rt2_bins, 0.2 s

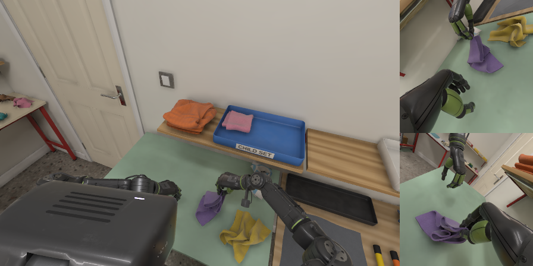R 513 -47 127, 3 23 -97, 10 97 23, 0, tips 16 37 125, 23 50 125, 5 49 126, -12 47 121, -28 49 110. L 398 148 106, 0 1 -100, -86 52 1, 32, tips 15 -23 124, 21 -70 125, 4 -70 125, -13 -71 122, -27 -73 109. Base. Camera 28 -136 923, 69 28 -67, 37 -93 0

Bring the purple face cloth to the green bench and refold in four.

0 127 127 134 121 129 130 255 128 128 128 128 128 128 128 128 128 128 128 128 128 128 128 127 117 126 128 126 131 169 128 128 128 128 128 128 128 128 128 128 128 128 128 128 128 128 128 128
